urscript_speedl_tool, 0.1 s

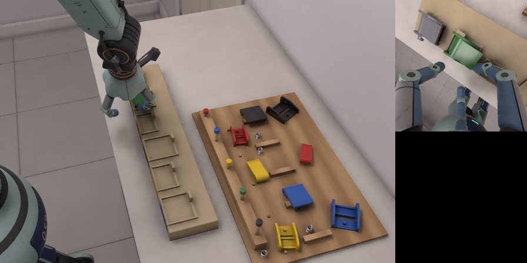R -168 730 786, -9 94 33, 27 34 -90, 61, tips 0 -44 147, 31 17 146, -31 18 146. Base. Camera 794, 0 73 69, 100 0 0

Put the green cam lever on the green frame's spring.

speedl(in_tool([0.016, 0.017, 0.000, 0.00, 0.00, 0.00]), a=5)
rq_move(145)
set_thumb([0.000, 0.000, 0.000])
set_index([0.000, 0.000, 0.000])
set_middle([0.000, 0.000, 0.000])
set_base([0.000, 0.000, 0.00])
